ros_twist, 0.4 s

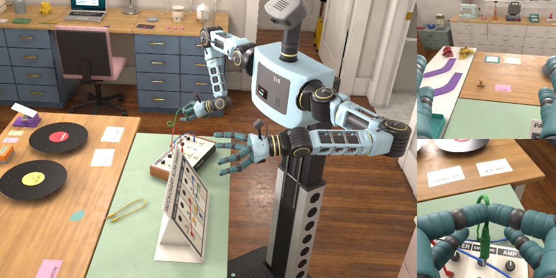R 215 -529 238, 59 -68 -43, -75 -66 0, 0, tips 19 -5 111, 19 7 111, -19 27 131, -19 -27 131. L 544 329 631, 88 -45 -15, -45 -89 0, 112, tips 19 66 131, 19 -66 131, -19 -66 131, -19 66 131. Base. Camera 1134 1234 1374, -43 -72 -54, -86 50 2

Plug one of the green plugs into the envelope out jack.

right_twist: {linear: {x: 0.027, y: -0.043, z: 0.064}, angular: {x: 0.00, y: 0.00, z: 0.00}}
right_gripper: {position: 0.000}
right_thumb: {thumb_x: 0.000, thumb_y: 0.000, thumb_z: 0.000}
right_index: {index_x: 0.000, index_y: 0.000, index_z: 0.000}
right_middle: {middle_x: 0.000, middle_y: 0.000, middle_z: 0.000}
right_ring: {ring_x: 0.000, ring_y: 0.000, ring_z: 0.000}
left_twist: {linear: {x: 0.000, y: 0.000, z: 0.000}, angular: {x: 0.00, y: 0.00, z: 0.00}}
left_gripper: {position: 0.112}
left_thumb: {thumb_x: 0.000, thumb_y: 0.000, thumb_z: 0.000}
left_index: {index_x: 0.000, index_y: 0.000, index_z: 0.000}
left_middle: {middle_x: 0.000, middle_y: 0.000, middle_z: 0.000}
left_ring: {ring_x: 0.000, ring_y: 0.000, ring_z: 0.000}
cmd_vel: {linear: {x: 0.000, y: 0.000}, angular: {z: 0.000}}
